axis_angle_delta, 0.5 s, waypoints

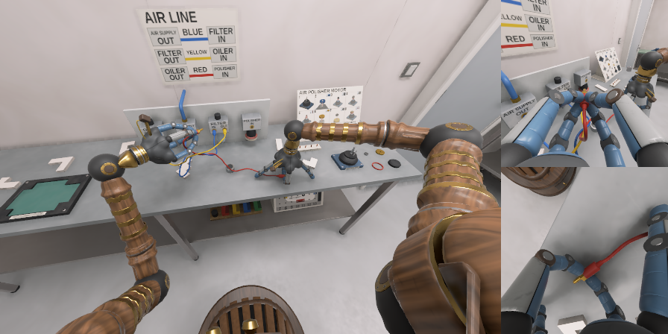R 625 -275 8, -1 0 -100, 98 -19 -1, 11, tips 0 -15 161, 140 0 163, 0 16 161, -139 0 163. L 687 122 278, 64 -76 -13, -48 -52 70, 11, tips 0 14 178, 15 0 178, 0 -16 179, -16 0 179. Base. Camera 116 -15 664, 68 -11 -73, -17 -99 0

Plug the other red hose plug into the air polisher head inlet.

right position: 0.6 0.7 9.9; rotation: 0.07 -0.10 0.99 2.2; gripper: 0.0; thumb: 0.0 1.6 -1.2; index: -1.4 0.0 1.0; middle: 0.0 -2.4 -2.1; ring: 1.5 0.0 1.0
left position: 1.8 5.2 -1.3; rotation: 0.01 0.01 1.00 12.8; gripper: 0.0; thumb: -0.1 -2.4 -1.7; index: -3.6 0.0 -2.6; middle: -0.1 3.9 -3.0; ring: 3.9 -0.3 -3.1
base: 0.0 0.0 0.0
